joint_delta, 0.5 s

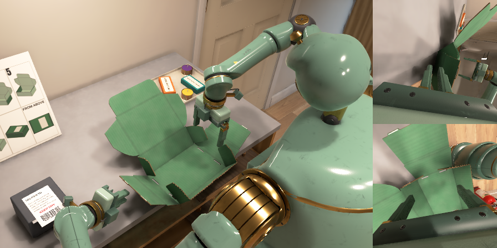R joints 110 23 -115 109 -106 79 -27, 420 -78 127, 1 1 -100, -100 7 -1, 106. L joints 15 57 -25 95 140 -67 19, 431 249 53, 21 -88 -43, 2 -44 90, 15. Torso joints 362. Base. Camera -131 626 954, 50 -55 -67, -68 -73 8

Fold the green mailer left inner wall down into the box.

R505543474519497490409500 L500499499501498502501500 B500500500
